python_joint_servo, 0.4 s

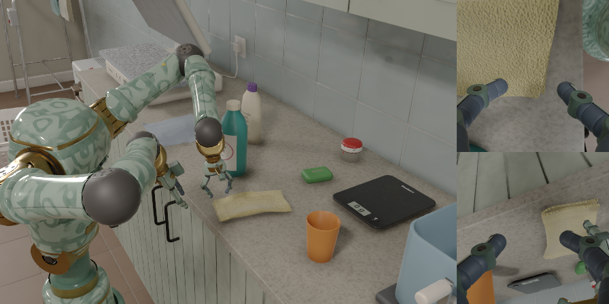R joints 115 21 -97 134 76 -68 2, 292 55 110, 34 33 -88, -48 87 14, 33, tips 0 -22 97, 0 22 97. L joints -44 131 44 129 95 -66 101, 342 173 60, 11 7 -99, -85 -52 -13, 31, tips 0 21 97, 0 -21 97. Torso joints 340. Camera 621 -768 707, -23 85 -48, 97 26 0
right.servo_j([2.009, 0.375, -1.686, 2.347, 1.327, -1.190, 0.029])
right.gripper.move(0.033)
right.move_thumb(0.000, -0.022, 0.097)
right.move_index(0.000, 0.022, 0.097)
left.servo_j([-0.770, 2.292, 0.770, 2.244, 1.659, -1.150, 1.769])
left.gripper.move(0.031)
left.move_thumb(0.000, 0.021, 0.097)
left.move_index(0.000, -0.021, 0.097)
torso.move(0.340)

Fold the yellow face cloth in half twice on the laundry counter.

right.move_thumb(0.000, -0.023, 0.097)
left.servo_j([-0.879, 2.313, 0.705, 2.236, 1.502, -1.050, 1.806])
